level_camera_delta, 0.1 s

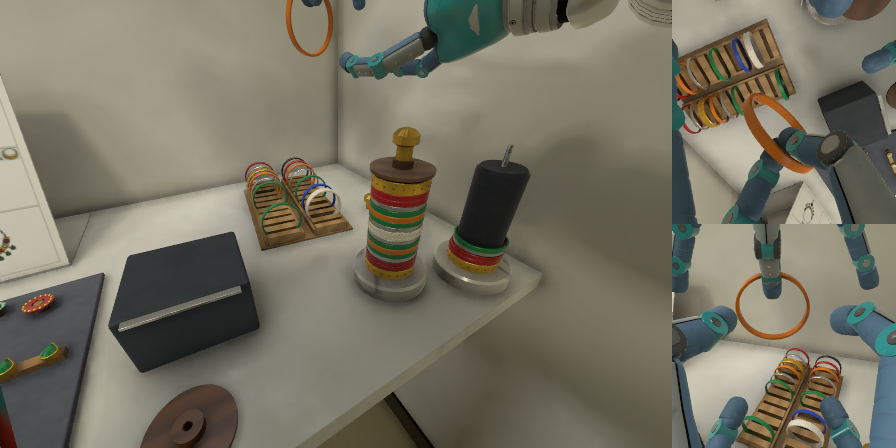R 36 -35 327, -71 9 69, 53 71 45, 78, tips 0 -46 123, 45 0 123, 0 45 123, -45 0 123. L -27 -66 375, 0 100 0, 72 0 -69, 0, tips 0 5 123, 81 0 120, 0 -3 123, -79 0 120. Base. Head 34 31. Camera 1065, 0 52 85, 100 0 0

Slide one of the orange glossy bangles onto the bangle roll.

R479496510508499506501t500500500i500500500m500500500r500500500 L500500500t500495498i501500500m500509495r500500500 B500500500
